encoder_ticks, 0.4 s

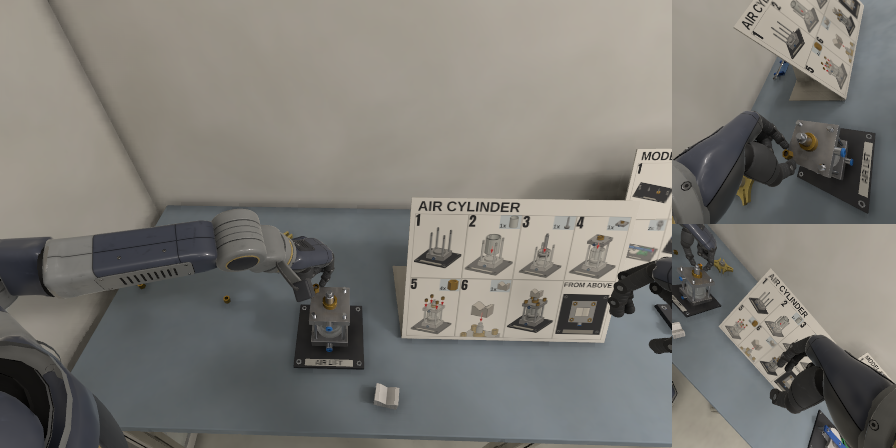R joints 79 69 -55 116 85 -93 -2, 402 -293 290, 0 0 -100, 87 50 0, 34, tips 15 22 125, 23 71 125, 6 71 125, -10 41 66, -21 39 60. L joints 61 79 -104 113 56 -49 31, 454 154 128, 0 0 -100, -85 52 0, 10, tips 16 -30 124, 16 -64 126, 7 -44 65, -10 -42 58, -22 -41 52. Torso joints 654. Base. Head 15 45. Camera 111 21 667, 68 18 -71, 26 -97 0
2953,2832,1420,3365,3014,993,2023,34,15,22,125,23,71,125,6,71,125,-10,41,66,-21,39,60,2746,2951,867,3335,2690,1495,2400,10,16,-30,124,16,-64,126,7,-44,65,-10,-42,58,-22,-41,52,654,0,0,2048,2219,2561

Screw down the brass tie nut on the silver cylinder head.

2952,2832,1420,3364,3013,994,2023,34,15,22,125,23,71,125,6,71,125,-10,41,65,-21,39,60,2615,2816,928,3379,2387,1080,2942,10,15,-29,125,15,-64,126,6,-44,74,-10,-39,64,-22,-39,59,654,0,0,2048,2219,2559
